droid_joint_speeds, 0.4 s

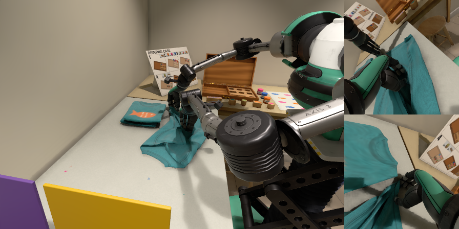R joints 78 55 -92 95 48 -75 96, 540 -296 21, -11 11 -99, 69 -71 -16, 42, tips 15 19 125, 21 77 126, 4 75 125, -13 75 121, -27 77 110. L joints 68 20 -85 90 75 -49 -21, 427 -112 16, 1 -1 -100, -8 100 -1, 18, tips 15 -31 124, 21 -64 125, 4 -64 125, -13 -59 122, -27 -61 109. Torso joints 236. Base. Camera 382 564 438, 17 -87 -47, -98 -22 5

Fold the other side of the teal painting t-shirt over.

[-0.03, -0.15, 0.07, -0.12, 0.03, -0.26, 0.41, 0.57, 0.000, 0.000, 0.000, 0.000, -0.008, -0.001, 0.000, 0.000, 0.000, 0.000, 0.000, 0.000, 0.000, 0.000, 0.000, 0.00, 0.00, 0.00, 0.00, 0.00, 0.00, 0.00, 0.80, 0.000, 0.000, 0.000, 0.000, 0.000, 0.000, 0.000, 0.000, 0.000, 0.000, 0.000, 0.000, 0.000, 0.000, 0.000, 0.000, 0.000, 0.000, 0.000]
